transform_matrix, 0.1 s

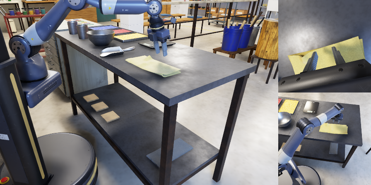R 159 -670 948, 19 -18 -97, -70 -72 0, 44. Camera -834 -723 1234, 88 14 -46, 16 -99 0
matrix: 0.692 -0.698 0.186 0.159 -0.675 -0.716 -0.179 -0.670 0.258 -0.001 -0.966 0.948; gripper: 0.044

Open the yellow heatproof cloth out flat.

matrix: 0.692 -0.698 0.186 0.160 -0.674 -0.716 -0.179 -0.669 0.258 -0.001 -0.966 0.948
